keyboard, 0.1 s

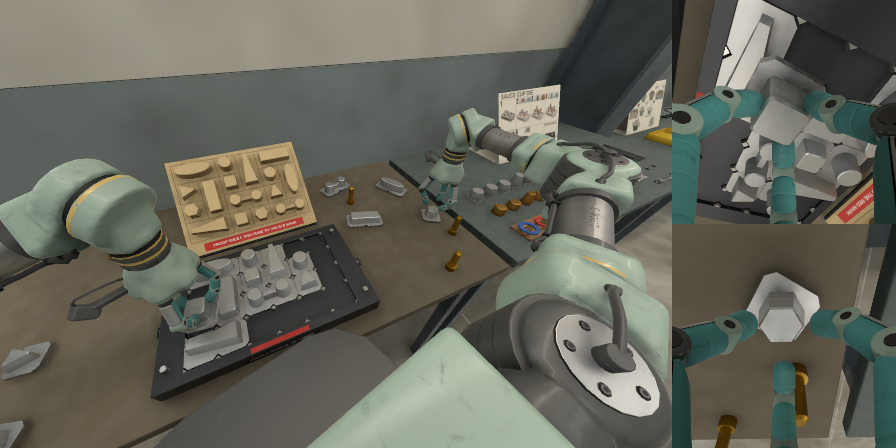R 330 454 586, 0 100 0, 99 0 -15, 42, tips 0 -29 146, 25 14 146, -24 14 147. L -257 389 193, 0 100 0, -98 -1 22, 33, tips 0 24 145, 21 -12 146, -21 -13 146. Base. Camera 492, 0 69 73, 100 0 0

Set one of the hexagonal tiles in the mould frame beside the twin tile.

R> x1 L> d21 f4 w1 q2 x15
